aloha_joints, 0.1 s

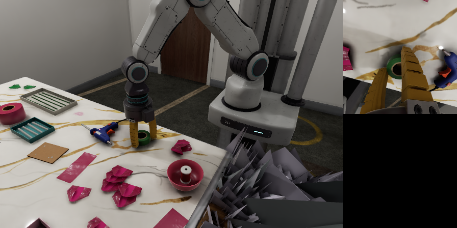R joints 34 40 106 34 -74, 410 -232 11, 0 0 -100, 65 -76 0, 58. Torso joints 421. Camera 846 155 466, -72 -44 -53, -52 85 0
[0.585, 0.698, 1.850, 0.596, -1.291, 0.58, 0.421]

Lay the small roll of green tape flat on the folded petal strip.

[0.580, 0.637, 1.843, 0.663, -1.286, 0.40, 0.421]
